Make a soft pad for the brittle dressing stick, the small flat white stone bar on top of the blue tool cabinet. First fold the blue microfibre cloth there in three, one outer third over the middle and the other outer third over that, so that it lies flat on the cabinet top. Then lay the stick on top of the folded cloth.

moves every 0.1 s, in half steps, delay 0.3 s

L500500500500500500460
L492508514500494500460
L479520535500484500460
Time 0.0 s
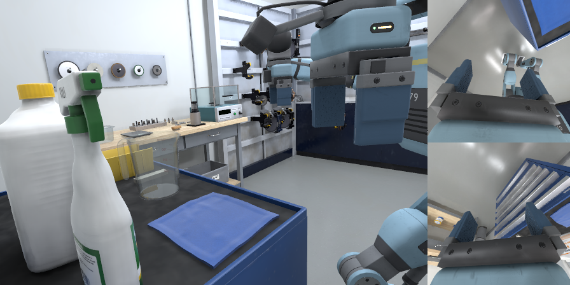C513 R549514440500600500498500400093e575481536 L535513315500600500502500600094e610481249

L466530554500474500460
L461536565500470500500
L459538569500468500500
L458540571500466500500e439492550
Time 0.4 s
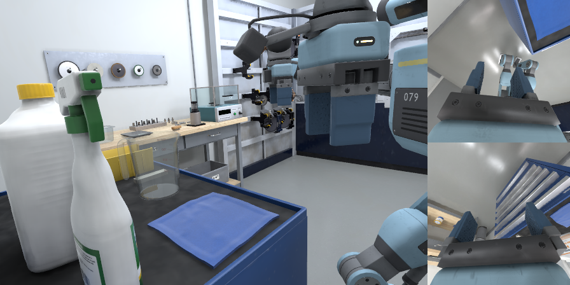C513 R549514440500600500498500400093e575481536 L531517321500600500490500600031e603480253

L458540571500466500500e441490554
L458540571500466500500
L458540571500466503500
L456538572500468503500
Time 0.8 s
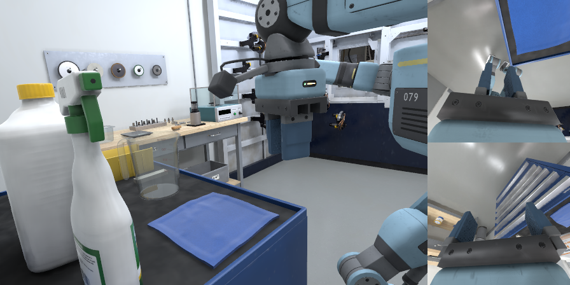C513 R549514440500600500498500400093e575481536 L522526337501600500465500594027e590478264

L459536569501468501500
L461536568501468501500e454504561
L465532558500472500500
L472526548500478500500
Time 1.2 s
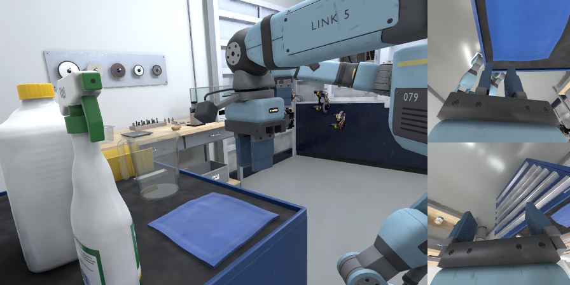C513 R549514440500600500498500400093e575481536 L511536355500600500440500580027e577480277

L482518530501486501500
L493508513
hold
hold
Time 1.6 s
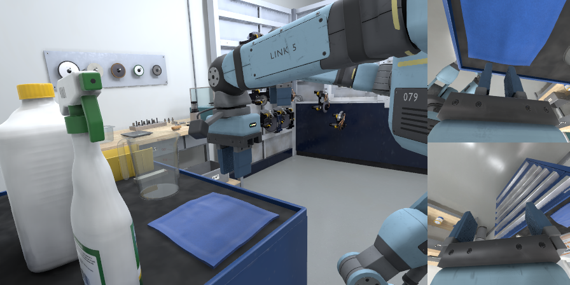C513 R549514440500600500498500400093e575481536 L506541364500600500429500570027e570482288

L496500501
L475508503
L451520504
L431528507e472516548
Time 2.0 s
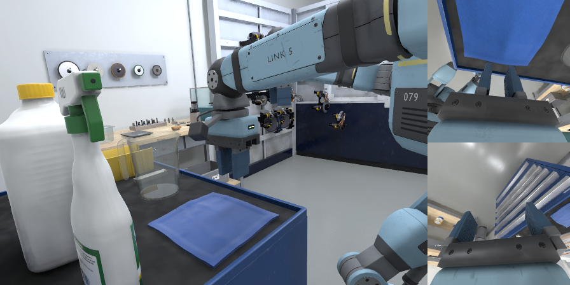C513 R549514440500600500498500400093e575481536 L505541364500600500429500571027e570482288

L421530509
L422532510
L426536509
L446542506
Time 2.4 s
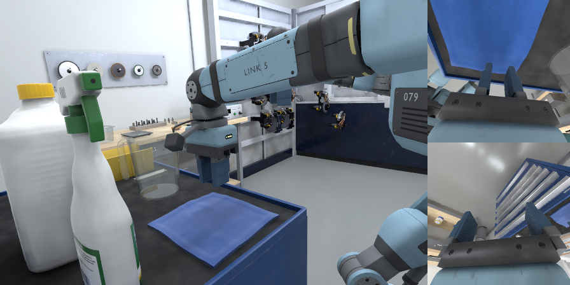C513 R549514440500600500498500400093e575481536 L491546365501600500429500571027e564486298

L470546504
L487540501e493516516
L497530500
L501516499
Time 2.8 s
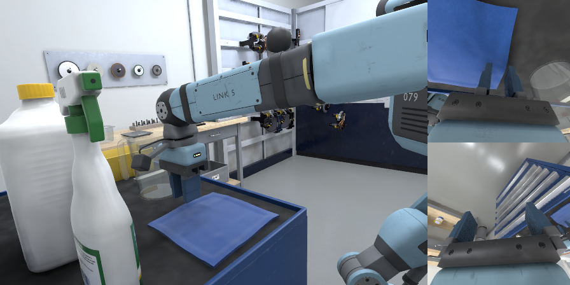C513 R549514440500600500498500400093e575481536 L480555367501600500429500571027e559494308

hold
L500508500500498500500
hold
L500506500500500500497
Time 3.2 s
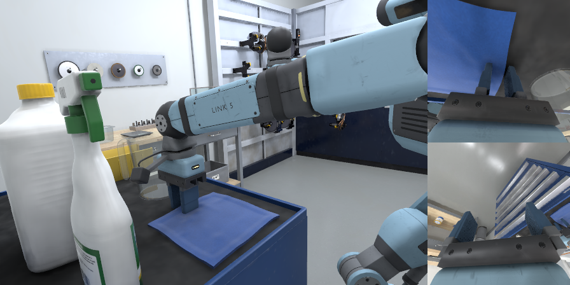C513 R549514440500600500498500400093e575481536 L479558367500600500429500571027e559495309

L500508500500500500496
hold
L500506500500500500506
L500508500500500500506
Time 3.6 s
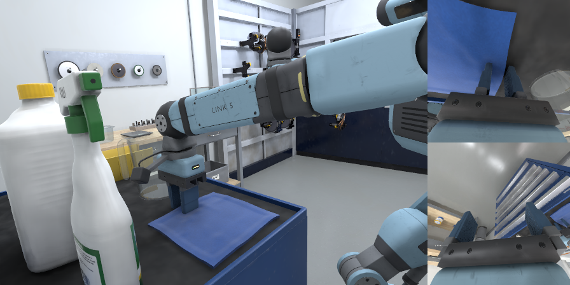C513 R549514440500600500498500400093e575481536 L479558367500600500429500570026e559495309

L500508500501500499506
L500506500501500499506
L497508500500500500506
L499508501500500500506
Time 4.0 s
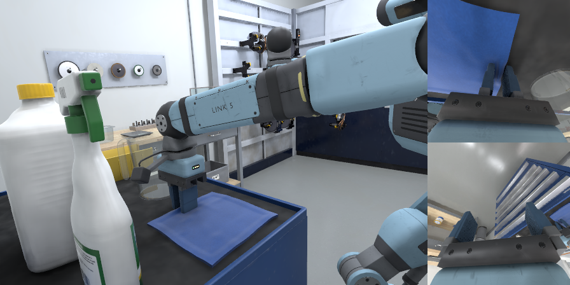C513 R549514440500600500498500400093e575481536 L479558367500600500429500570018e559495309

L500506500500500500506
L500506500501500501506
L500508500501500501506
L500508500500500500506
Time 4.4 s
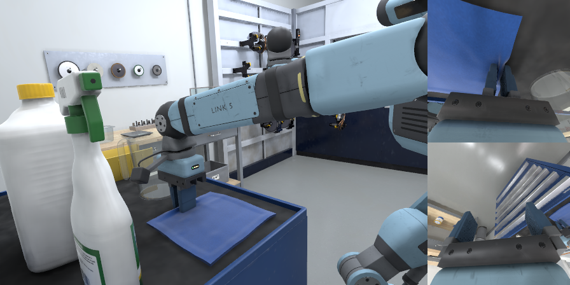C513 R549514440500600500498500400093e575481536 L479558367500600499429501570011e559495309

L500506500500500500506
L500508500501500499506
hold
L500506500500500500506
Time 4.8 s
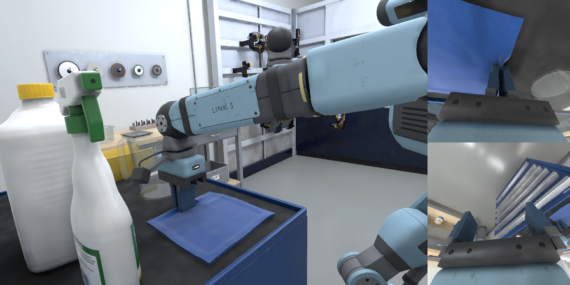C513 R549514440500600500498500400093e575481536 L479558367500600500429500570006e559495308

L500504500
L503488497504500504500
L507468493510500510500
L514460486513500513500
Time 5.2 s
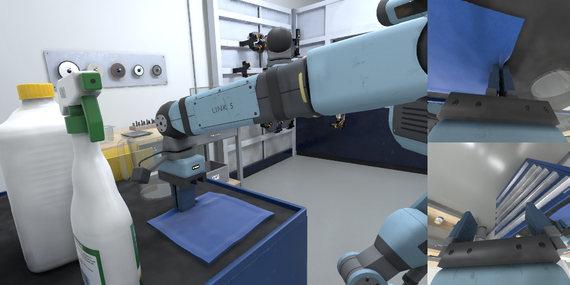C513 R549514440500600500498500400093e575481536 L479558367500600500429500570005e559495308

L521464479514500514500
L528474472516500513500e535484428
L532488465516500513500
L535504465516500516500
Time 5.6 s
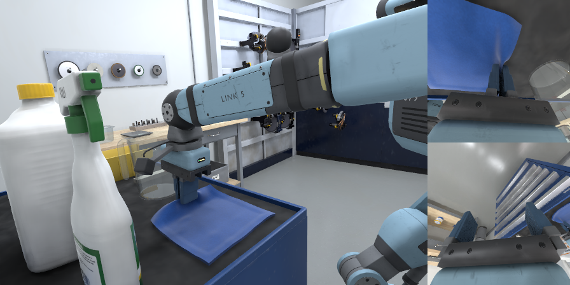C513 R549514440500600500498500400093e575481536 L483550363489599510430485570005e563492297

L534516466516500516500
L527526473516500513506
L518528482514500511500
L510520490509500508500
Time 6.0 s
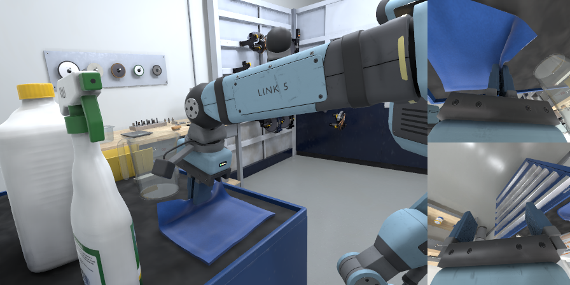C513 R549514440500600500498500400093e575481536 L490551356479596520432471567005e573492280

hold
hold
hold
hold
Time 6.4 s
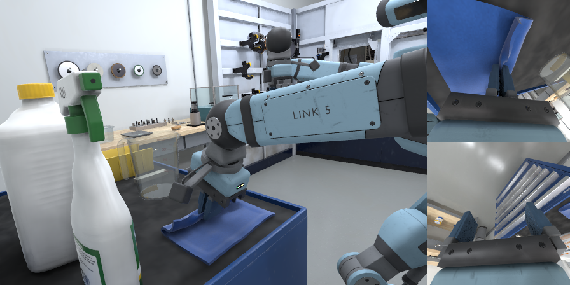C513 R549514440500600500498500400093e575481536 L493555354473593526434463565004e577496274

hold
L500500500500500500522
hold
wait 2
L501498499
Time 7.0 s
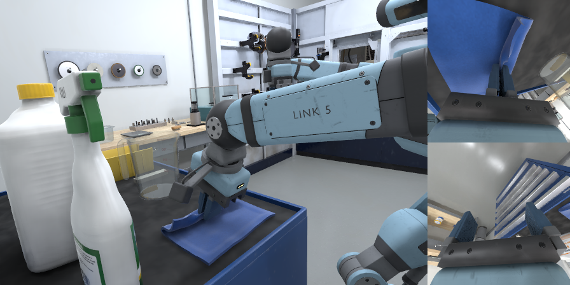C513 R549514440500600500498500400093e575481536 L493555354474593526434463565012e577495274

L506488494494500494500
L513474487489500489500
L523468474483500483500
L535472462477500477500e504462501
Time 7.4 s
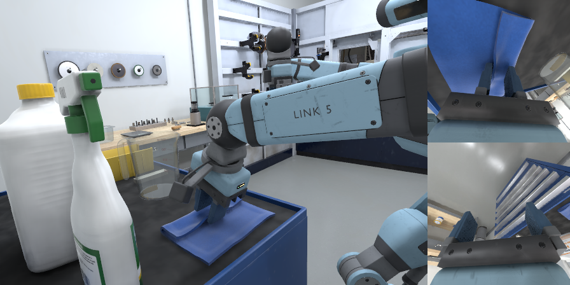C513 R549514440500600500498500400093e575481536 L493554353475594525433465566026e577495274

L544486453474500475500
L545504452474500475500
L538528462482500482500
L524546476489500489500
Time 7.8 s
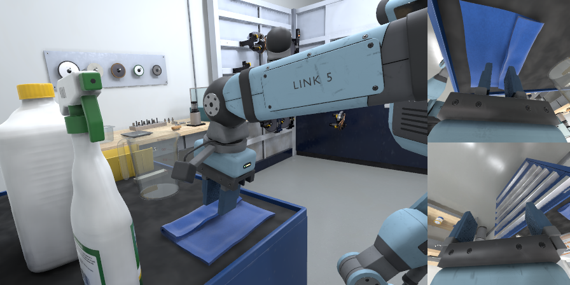C513 R549514440500600500498500400093e575481536 L500548345490599509429486570026e578488274

L511548489
L503538497
L501520499
hold
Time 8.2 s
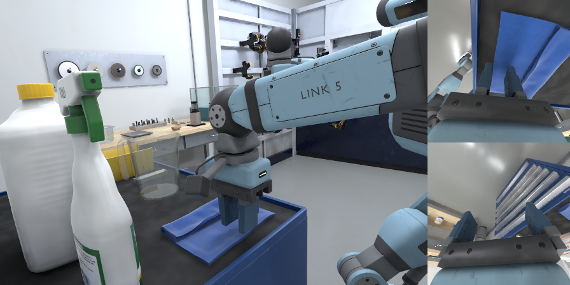C513 R549514440500600500498500400093e575481536 L506556340500600500429500570026e578490273

hold
L500506500
L500506500500500497496
hold
hold
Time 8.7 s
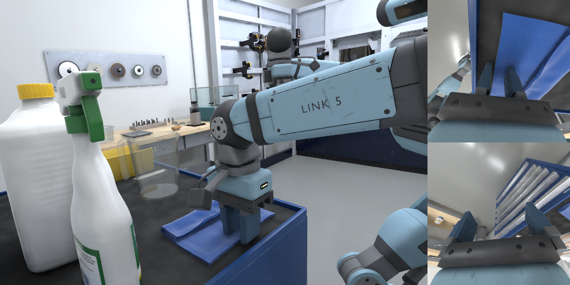C513 R549514440500600500498500400093e575481536 L506558340499600500429499570026e578491273

L501506499500500500496
hold
L500506500500500500496
hold
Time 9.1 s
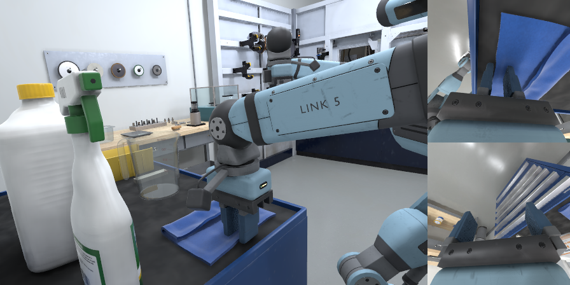C513 R549514440500600500498500400093e575481536 L506558340500600500429500570019e578491273

L501506499499500499496
hold
L499506499499500499497
hold
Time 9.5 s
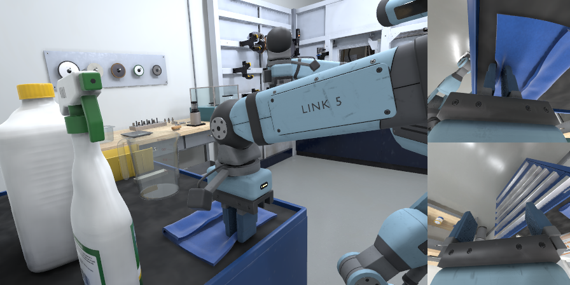C513 R549514440500600500498500400093e575481536 L506558340500600500429500570011e578491273

L501506499501500499497
hold
hold
L500502500499500499500
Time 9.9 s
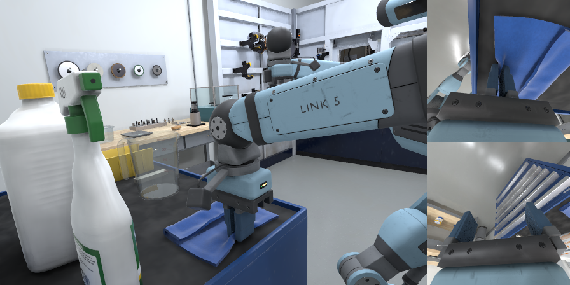C513 R549514440500600500498500400093e575481536 L506558340500600500429500570004e578491273

L496482504494500494500e492484514
L492460509490500490506e482470530
L482452518487500487500
L473458527486500486500
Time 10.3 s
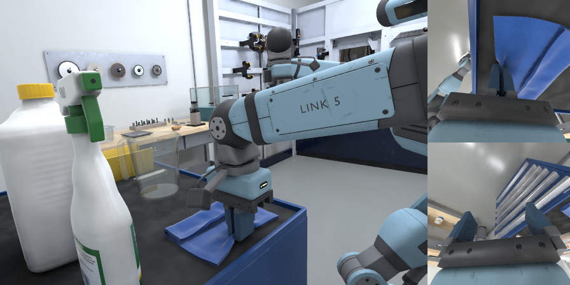C513 R549514440500600500498500400093e575481536 L506557340502600499429502570004e577490274

L465470535486500486500
L458486543484500484500
L456506544483502486500
L459520541483502486500
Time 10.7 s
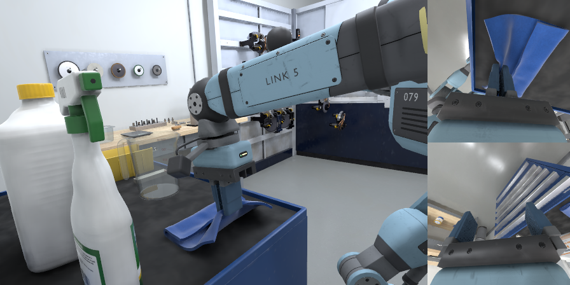C513 R549514440500600500498500400093e575481536 L500548345512599489430517569005e570485287

L468532533486500486500
L476536524487500487500
L487524513491500494500
hold
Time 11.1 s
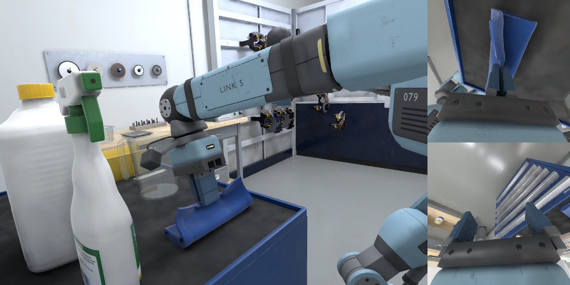C513 R549514440500600500498500400093e575481536 L491552355525594476433535566005e560489307

L501500499500500500500
hold
hold
L500500500500500500522
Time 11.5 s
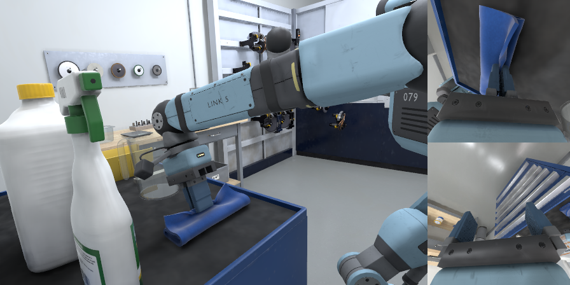C513 R549514440500600500498500400093e575481536 L490554356527593474434537565005e558491312

hold
hold
hold
hold
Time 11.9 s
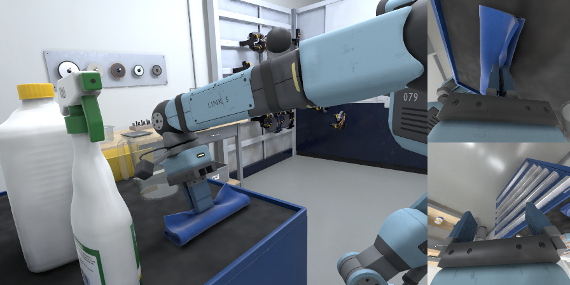C513 R549514440500600500498500400093e575481536 L490554356526593474434537565010e558491312

hold
L497492503503500503500e500492500
L492480509507500507500e504482496
L494466511513500513500
L504452513517500517500
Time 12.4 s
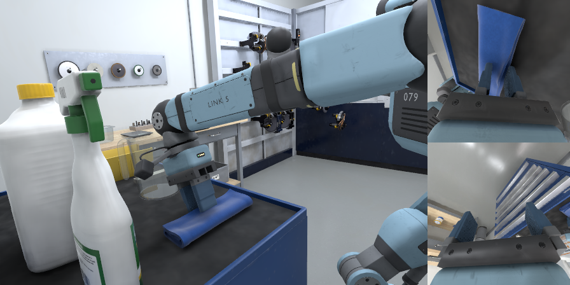C513 R549514440500600500498500400093e575481536 L490554356526593475434536566027e558491312

L524452501517500517500
L549460484513500513500
L568468472510500510500e544470414
L575472467509500508500
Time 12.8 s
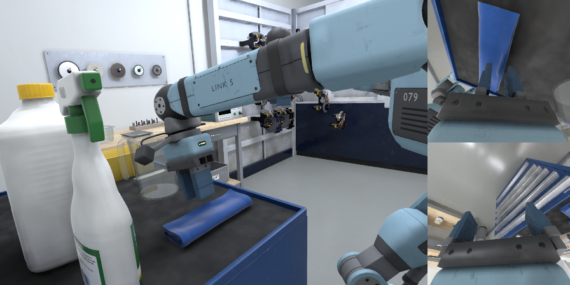C513 R549514440500600500498500400093e575481536 L490546358516597484431523569027e562485303

L578474464507500504500
L579476463507500504500
L579476463507500504500e558486425
L579476463507500504500
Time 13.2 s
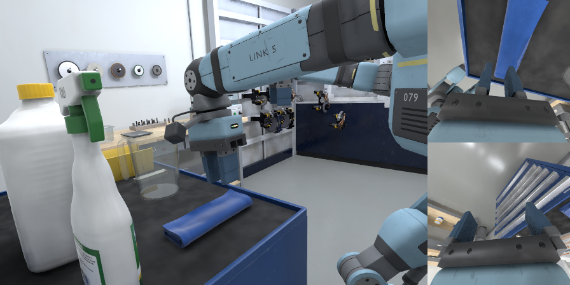C513 R549514440500600500498500400093e575481536 L505539352508599491430512570027e573480284

L578476464506500506500
L571478466504498504500
L564482470506498503500
L554484474504500501500
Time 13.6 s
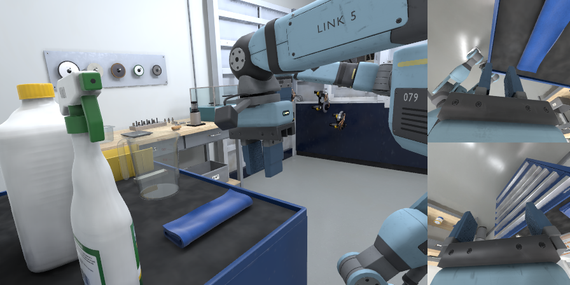C513 R549514440500600500498500400093e575481536 L522533344503600496429505571027e586478268

L537490483501500501500
L516496493
hold
hold
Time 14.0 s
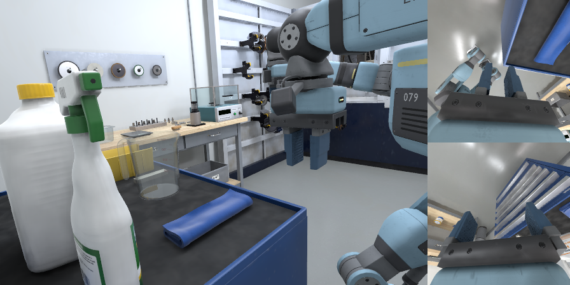C513 R549514440500600500498500400093e575481536 L535529338500600500429500570027e596479258

hold
R472508494496520499460
R443518489490540496460 L500500500
R424524486486552494460
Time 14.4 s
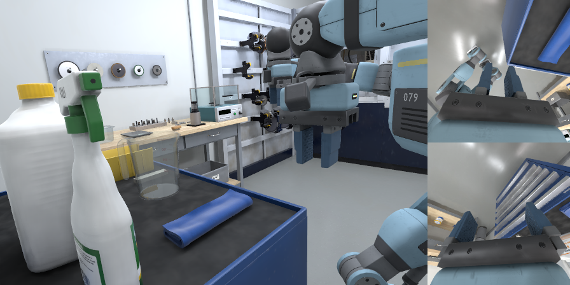C513 R549514440500600500498500400093e575481536 L536529338500600500429500570027e596479258

R417526485486560494473
R414526485483562494500e487518484
R412528483483562494500
R412528483484562496500
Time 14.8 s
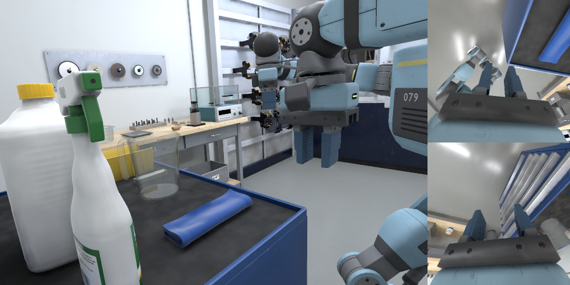C513 R533519437502600491460492408053e572485533 L536529338500600500429500570027e596479258

R411528485484562496500
R409526483484562496500
R409526483484564496500
R411526485484564496500
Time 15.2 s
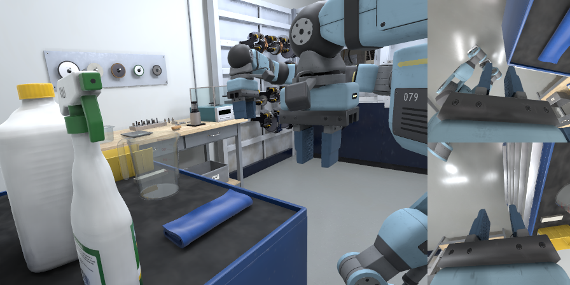C513 R516524434500598479427486434039e568490527 L536529338500600500429500570027e596479258

R409526486484562496500
R408528485483562494500
R408528485483562494500e481512451
R408526485484564496500 Le501492501
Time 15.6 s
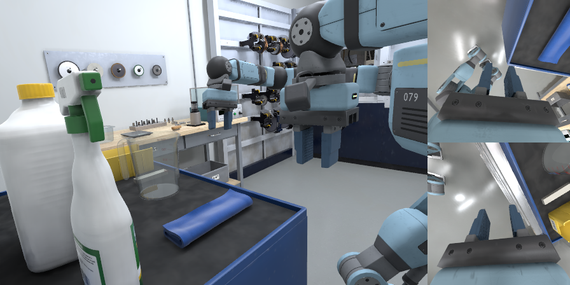C513 R496530431492595470404485478039e564495519 L536529338500600500429500570027e596479258

R409524486484564496500
R417524488484564496500
R422524487486562497500
R431522487486556497500
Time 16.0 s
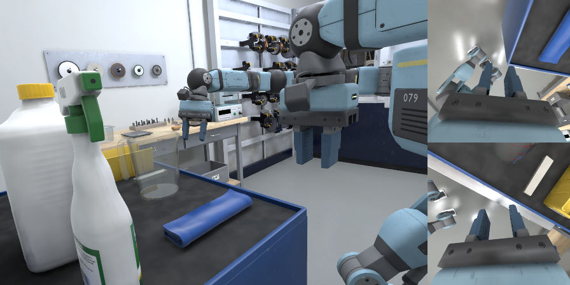C513 R476536427481592465404490527039e560497507 L536529338500600500429500570027e597478258

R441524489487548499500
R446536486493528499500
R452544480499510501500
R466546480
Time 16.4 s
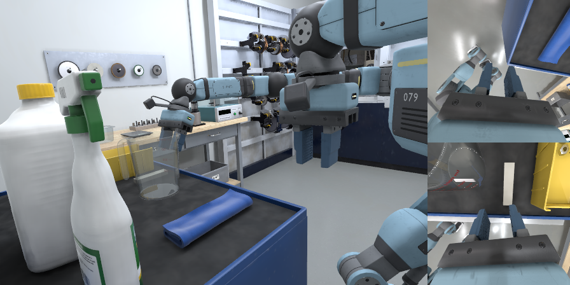C513 R460541425469589466425499566039e558501493 L536529338500600500429500570027e597478258

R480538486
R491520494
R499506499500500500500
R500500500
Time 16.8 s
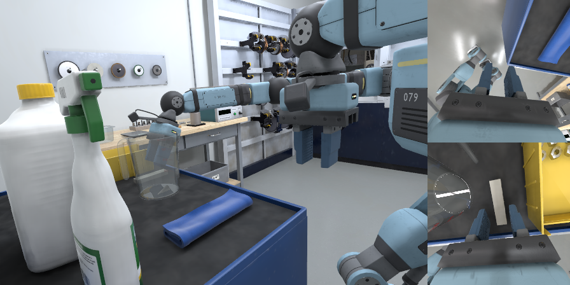C513 R450551421466588468431500572039e557507477 L536529338500600500429500570027e597478258

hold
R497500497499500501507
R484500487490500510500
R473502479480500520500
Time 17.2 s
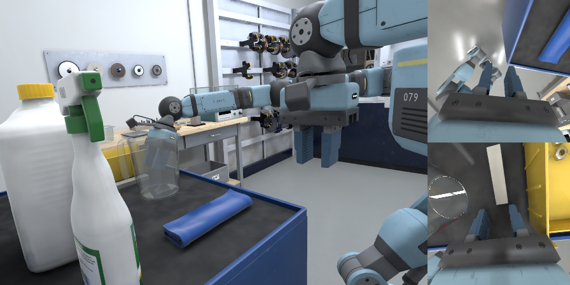C513 R450552420466588468431500572039e557507476 L536529338500600500429500570027e597478258

R470504476479500524500
R472506477480500523500
R476514479483500517500
R482518484489500511500
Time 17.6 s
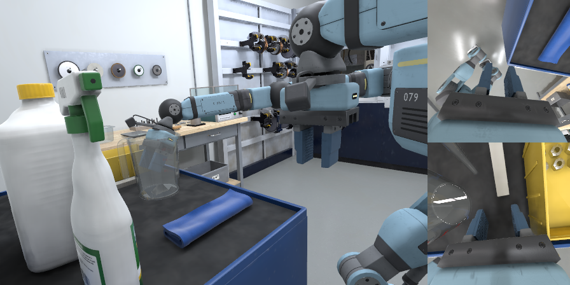C513 R446552417458581459431500572046e557511476 L536529338500600500429500570027e597478258

R491514492
hold
hold
R499500501
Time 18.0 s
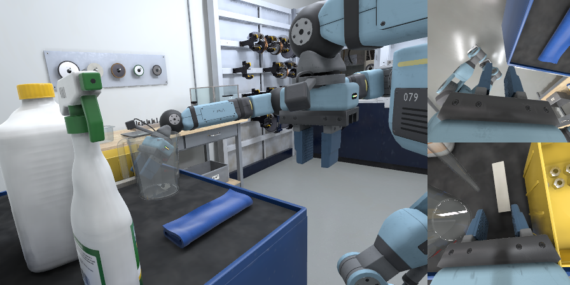C513 R441555413449571451431500572046e558515471 L536529338500600500429500570027e597478258

hold
hold
R493490501493506507493
R484482499486512514500
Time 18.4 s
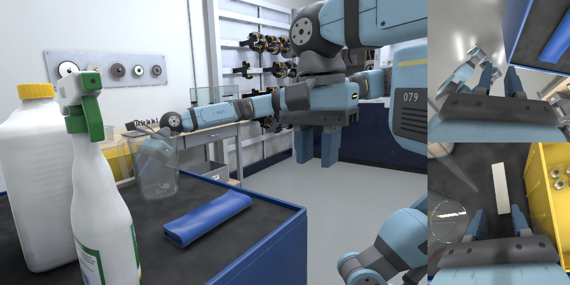C513 R441556413449571451431500572046e558515471 L536529338500600500429500570027e597478258

R480484494484514518500
R477492486485516521500
R477502483486514520500
R482508484487510516500
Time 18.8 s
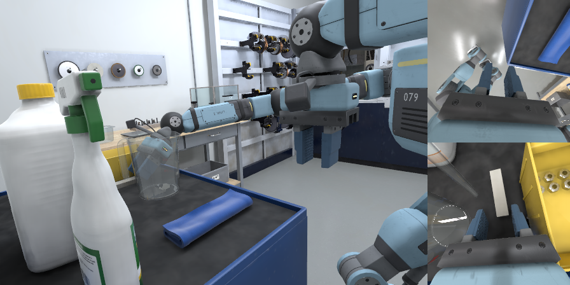C513 R439553413442564450435500576039e558516475 L536529338500600500429500570027e597478258

R487510493492506511500
R493510496496504507500
R497506497
hold
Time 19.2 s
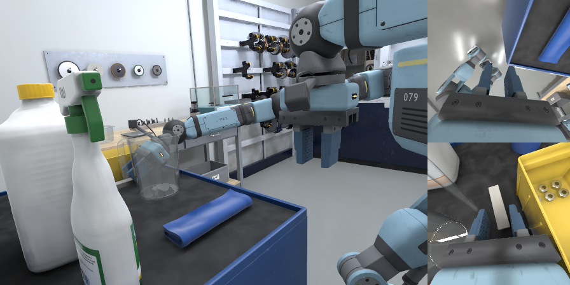C513 R435554410429550450442500582039e559520472 L536529338500600500429500570027e597478258

hold
hold
R500500500
R500500500500500500496
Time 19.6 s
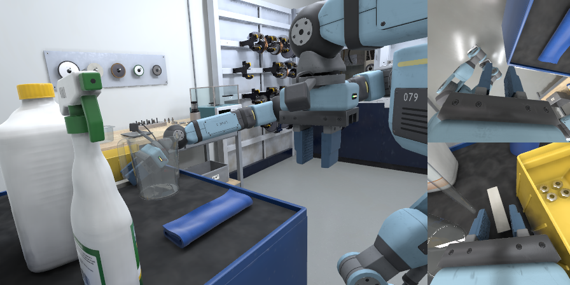C513 R434555409428548451443500582039e559520471 L536529338500600500429500570027e597478258

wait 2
R500500500500500500496
hold
R500500500500500500496
hold
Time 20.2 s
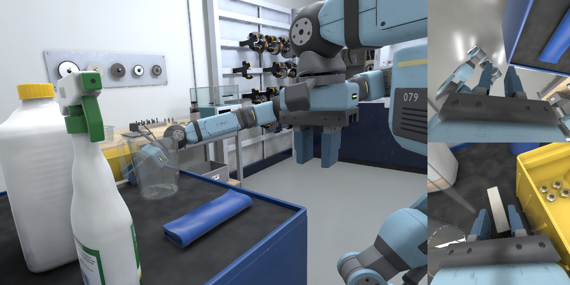C513 R434555409428548450443500582031e559520471 L536529338500600500429500570027e597478258

R500500500500500500496
hold
R500500500500500500496
hold
